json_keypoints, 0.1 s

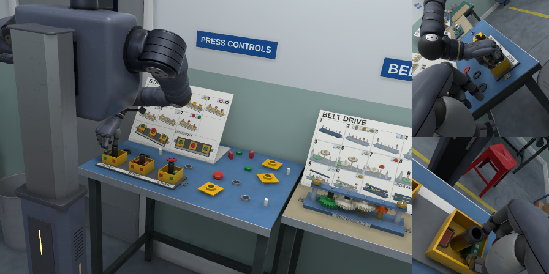R 336 117 44, -1 1 -100, -100 8 1, 11, tips 15 28 124, 15 65 125, 7 45 64, -10 43 57, -22 42 51. L 398 359 171, -5 -26 -97, 16 95 -26, 19, tips 15 -23 125, 15 -70 125, 6 -43 74, -10 -41 66, -22 -39 59. Camera -843 -676 700, 88 30 -38, 36 -93 8
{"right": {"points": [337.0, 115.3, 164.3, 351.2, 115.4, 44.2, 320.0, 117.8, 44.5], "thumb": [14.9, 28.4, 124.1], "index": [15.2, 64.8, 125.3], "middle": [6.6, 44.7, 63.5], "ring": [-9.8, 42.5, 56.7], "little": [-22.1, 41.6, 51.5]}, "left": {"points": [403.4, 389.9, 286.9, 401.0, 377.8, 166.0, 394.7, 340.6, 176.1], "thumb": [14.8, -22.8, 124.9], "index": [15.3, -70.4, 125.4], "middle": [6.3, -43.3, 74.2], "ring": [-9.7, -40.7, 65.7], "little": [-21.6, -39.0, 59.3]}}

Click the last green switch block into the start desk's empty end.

{"right": {"points": [337.1, 115.5, 164.2, 345.7, 116.0, 44.1, 325.8, 117.6, 44.4], "thumb": [15.0, 34.5, 123.1], "index": [16.1, 58.0, 124.0], "middle": [6.6, 44.6, 66.1], "ring": [-9.8, 41.8, 58.5], "little": [-21.0, 40.5, 53.3]}, "left": {"points": [403.6, 389.8, 286.7, 401.2, 377.8, 165.7, 394.9, 340.5, 175.9], "thumb": [14.9, -22.9, 125.0], "index": [15.2, -69.8, 125.4], "middle": [6.2, -43.4, 74.4], "ring": [-9.7, -40.5, 65.1], "little": [-21.3, -39.2, 58.6]}}
